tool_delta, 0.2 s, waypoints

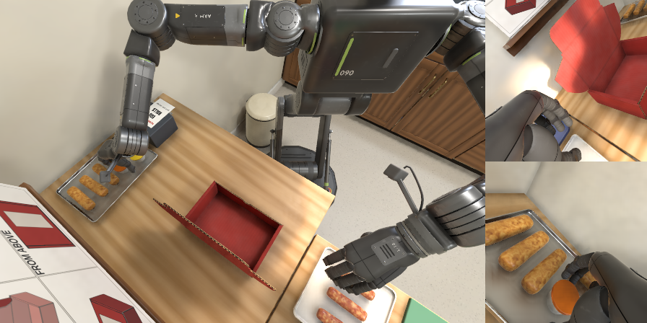R -407 650 341, -10 99 3, -94 -10 33, 64, tips 15 7 124, 24 86 125, 6 86 125, -10 40 66, -21 39 60. L 196 504 44, -16 98 -7, 89 17 41, 32, tips 15 -23 124, 21 -70 125, 4 -71 125, -12 -71 122, -28 -73 110. Base. Camera 1539, -1 88 48, 100 1 0

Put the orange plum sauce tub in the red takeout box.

R500500501500500500498t500503500i500497500m500498500r500500500l501500501 L500500500500500500501t500500500i500500500m500500500r500500500l500500500 B500500500
